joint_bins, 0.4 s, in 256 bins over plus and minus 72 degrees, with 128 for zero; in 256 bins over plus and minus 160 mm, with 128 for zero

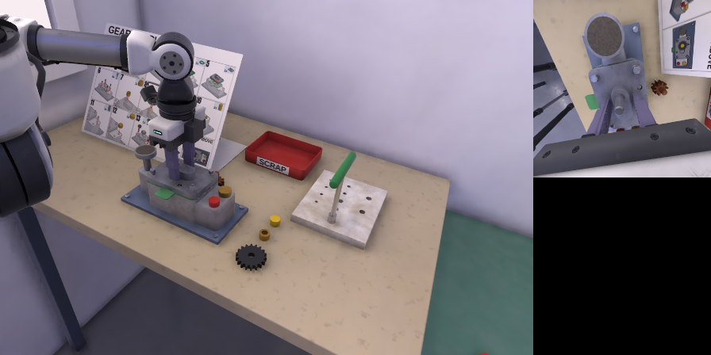R joints -77 93 93 132 89 86 -147, 591 69 99, 0 0 -100, 100 3 0, 37. Torso joints 669. Base. Camera 124 -336 517, 74 34 -58, 46 -88 7

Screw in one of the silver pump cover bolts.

128 129 126 128 126 129 128 87 128 128 128 128
